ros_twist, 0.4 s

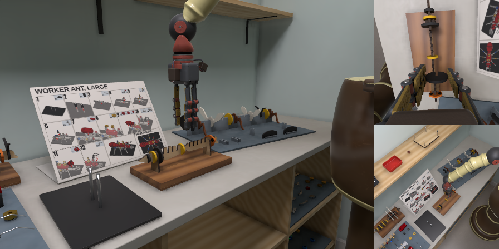R 354 546 158, 0 -1 -100, 94 33 0, 48. Base. Camera -431 849 338, 90 -36 -23, -37 -93 0

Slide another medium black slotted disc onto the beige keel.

twist: {linear: {x: -0.048, y: 0.075, z: -0.028}, angular: {x: 0.01, y: 0.01, z: 0.03}}
gripper: {position: 0.044}
cmd_vel: {linear: {x: 0.000, y: 0.000}, angular: {z: 0.000}}
